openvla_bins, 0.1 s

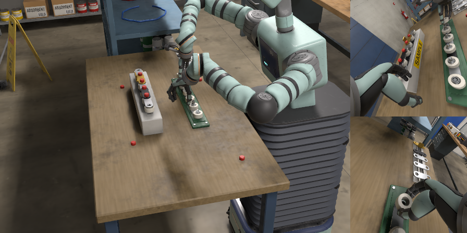R 29 -192 1965, -19 92 33, 30 -26 92, 31, tips 13 17 104, 20 61 105, 5 59 105. L 22 -60 1607, 4 85 53, 84 26 -48, 50, tips 13 -8 105, 20 -70 105, 5 -70 105. Base. Camera 936, -4 -85 -53

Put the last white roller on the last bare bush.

128 128 128 128 128 128 50 128 128 128 128 128 128 128 128 128 128 128 128 128 128 128 159 128 128 128 128 128 128 128 128 128 128 128 128
